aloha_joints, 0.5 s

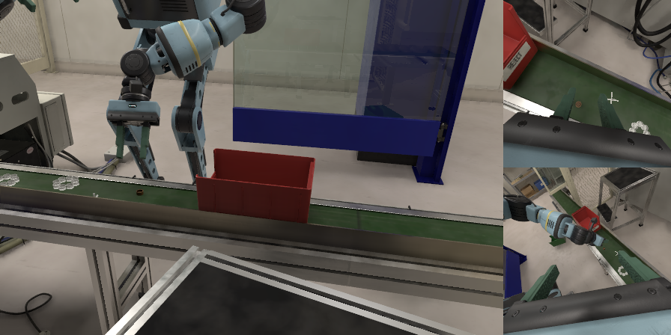R joints 63 40 -29 130 -106 72 -6, 450 -87 826, 23 77 -60, 92 -37 -12, 110. L joints 85 24 -90 78 -163 61 91, 604 151 515, 58 10 -81, 21 -98 3, 42. Torso joints 283. Camera 1401 580 912, -88 -16 -44, -19 98 2
[1.482, 0.420, -1.572, 1.363, -2.853, 1.064, 1.591, 0.38, 1.099, 0.694, -0.507, 2.273, -1.858, 1.250, -0.107, 1.00, 0.283]

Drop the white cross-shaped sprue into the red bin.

[1.505, 0.275, -1.686, 1.160, -2.846, 0.788, 1.396, 0.38, 1.099, 0.694, -0.506, 2.273, -1.857, 1.250, -0.107, 1.00, 0.283]
